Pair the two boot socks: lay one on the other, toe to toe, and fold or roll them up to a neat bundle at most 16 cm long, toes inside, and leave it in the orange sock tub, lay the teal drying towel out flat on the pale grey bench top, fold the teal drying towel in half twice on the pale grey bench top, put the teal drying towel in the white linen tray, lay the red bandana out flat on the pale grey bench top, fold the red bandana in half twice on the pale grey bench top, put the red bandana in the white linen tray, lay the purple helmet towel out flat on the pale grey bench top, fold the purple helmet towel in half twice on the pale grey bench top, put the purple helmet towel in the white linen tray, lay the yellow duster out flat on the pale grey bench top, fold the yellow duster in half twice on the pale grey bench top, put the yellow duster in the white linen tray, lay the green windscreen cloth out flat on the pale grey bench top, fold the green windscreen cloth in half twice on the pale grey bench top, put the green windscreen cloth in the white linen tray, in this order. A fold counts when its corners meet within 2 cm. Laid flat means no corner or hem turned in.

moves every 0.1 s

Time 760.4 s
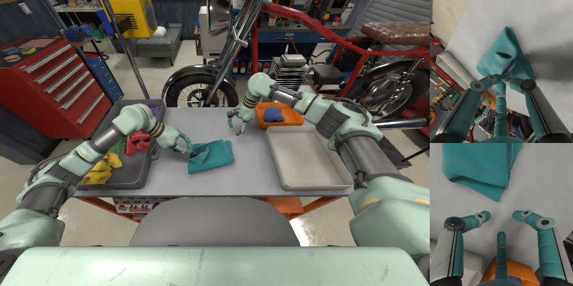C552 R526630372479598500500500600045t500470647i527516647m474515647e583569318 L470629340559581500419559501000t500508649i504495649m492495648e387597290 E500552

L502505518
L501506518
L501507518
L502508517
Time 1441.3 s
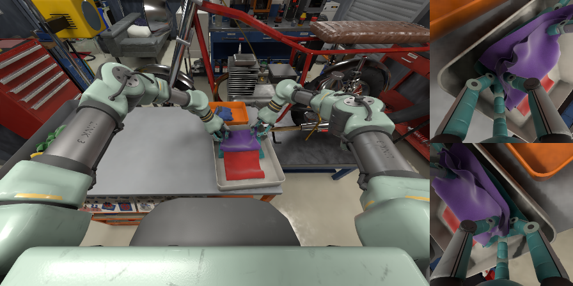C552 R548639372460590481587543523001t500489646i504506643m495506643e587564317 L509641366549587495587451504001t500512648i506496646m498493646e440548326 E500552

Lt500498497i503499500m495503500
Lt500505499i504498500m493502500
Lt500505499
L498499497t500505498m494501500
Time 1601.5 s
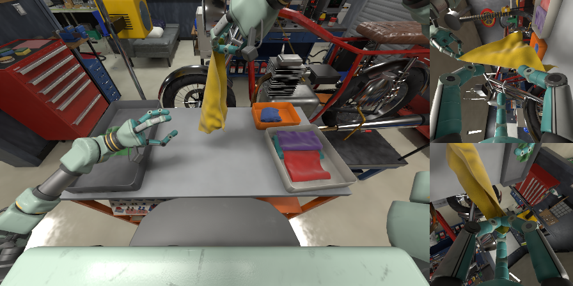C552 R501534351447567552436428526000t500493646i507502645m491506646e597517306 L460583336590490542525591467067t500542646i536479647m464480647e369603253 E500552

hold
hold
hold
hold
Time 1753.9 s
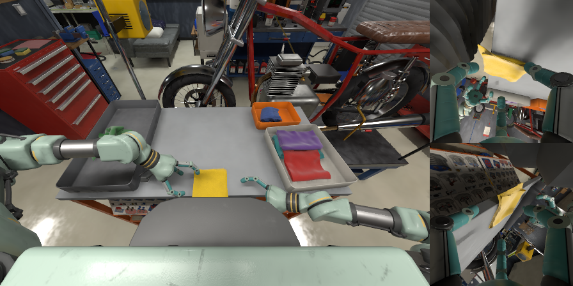C552 R526641295416547529456411515089t500447647i545526647m455526647e634587252 L470631307558581496441545567088t500552646i545474646m455474646e370567289 E500552

R498501499 L489500490488482490500
R498501498 L489500488488482490500
R498501498 L490499487488482490500
R498502499 L491499486487482491500
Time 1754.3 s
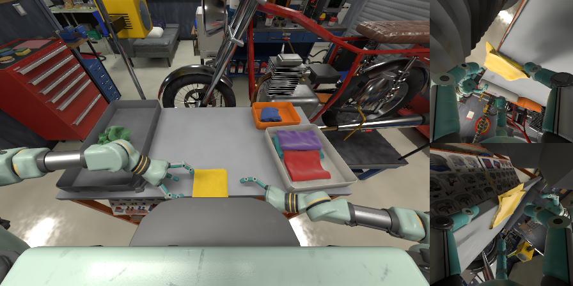C552 R525642295416547529456412515089t500447647i545526647m455526647e634588252 L467631305566575498435558549088t500552646i545474646m455474646e364569279 E500552

R497502499 L492499485488482491500
R497503499 L492501485488482491500
R496503499 L493501485488482490500
R496503499 L494502485488482490500
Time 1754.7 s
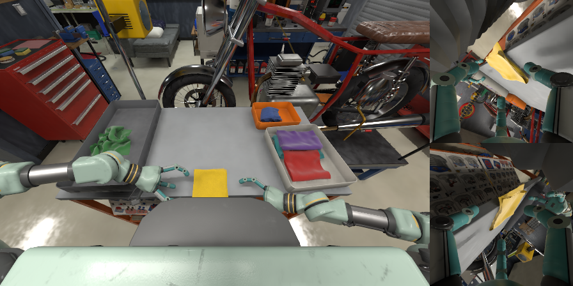C552 R525643295416547529456412515089t500447647i545526647m455526647e633589252 L464631301573568502434570527088t500552646i545474646m455474646e360569270 E500552

R496504499 L496502485488482490500
R496504499 L497502486488482491500
R495505499 L498504487488482491500
R490507499 L499512488492482491500
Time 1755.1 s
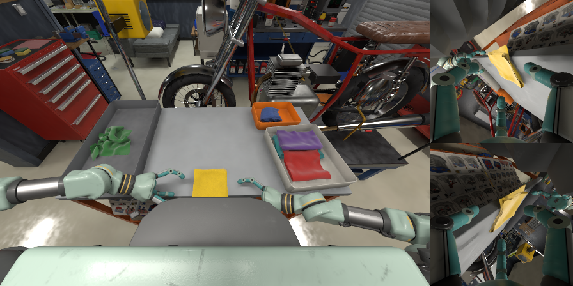C552 R523644295416547529456411515089t500447647i545526647m455526647e632591252 L463632297579560509439579503088t500552646i545474646m455474646e357570262 E500552

R486510499 L502521488496483490500
R484510499 L506528490499485491500
R485509499 L509530493501487492500
R487507499 L512531496501489493500
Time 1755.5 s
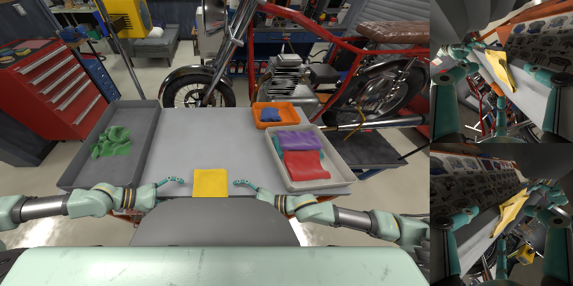C552 R518648295416547529456411515089t500447647i545526647m455526647e629598253 L464640294583552522450586487088t500552646i545474646m455474646e358578256 E500552

R490504499 L514527498502491495500
R493502499 L514522500501492496500
L511513501
hold
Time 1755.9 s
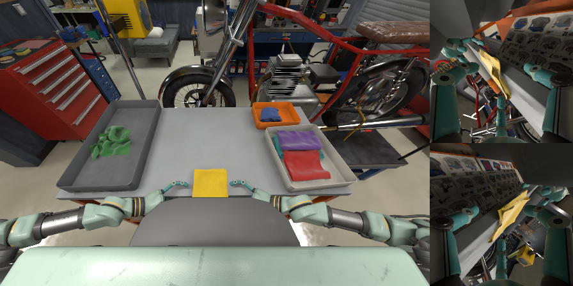C552 R516649295416547529456412515089t500447647i545526647m455526647e627601253 L468648294583547530456588484088t500552646i545474646m455474646e362591249 E500552

hold
L501500500501499500500
hold
hold
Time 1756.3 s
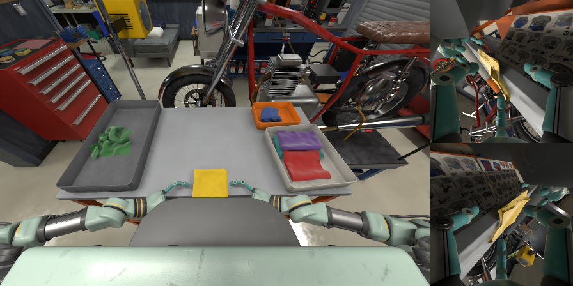C552 R516649295416547529456412515089t500447647i545526647m455526647e627601253 L469649295583546532456589484088t500552646i545474646m455474646e362593248 E500552

R500499499
hold
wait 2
R502499500 L501499499
hold
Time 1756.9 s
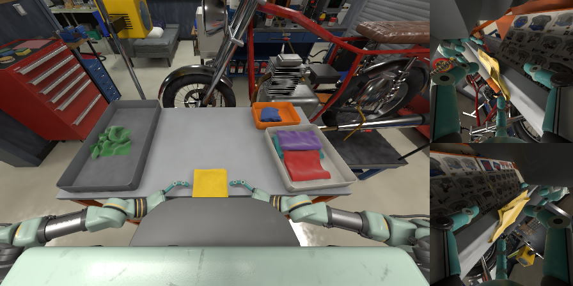C552 R516649295416547529456412515089t500447647i545526647m455526647e627601253 L469649295583546532456589484088t500552646i545474646m455474646e362593248 E500552

hold
hold
hold
R495499500 L504500500e502501506
R490500500 L508501501e505506506
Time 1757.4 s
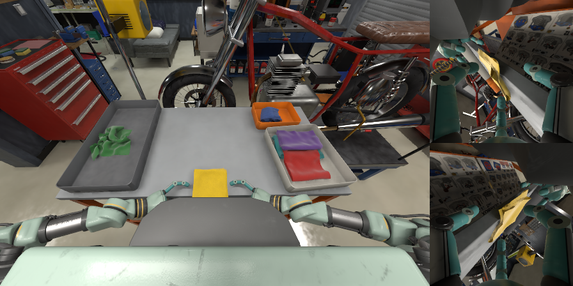C552 R515649295416547529456412515089t500447647i545526647m455526647e627601253 L470649295583546532457589484088t500552646i545474646m455474646e362594248 E500552

R483500501 L515502504e509513507
R479501503 L519503505e513519506
R476501505 L523502507e515523507
R475501506 L523501507e516523508
